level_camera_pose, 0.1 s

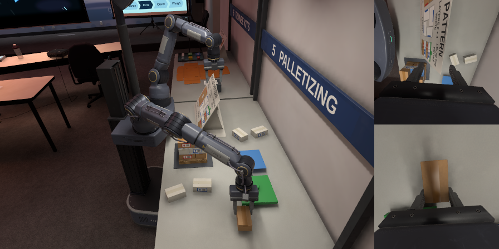R 175 873 596, -1 98 -21, -100 0 6, 54. L 117 558 1251, 0 100 0, 100 0 1, 66. Base. Camera 919, -4 57 82, 100 7 0
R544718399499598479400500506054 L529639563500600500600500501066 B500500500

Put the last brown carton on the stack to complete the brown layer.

R541708405500598480400499497044
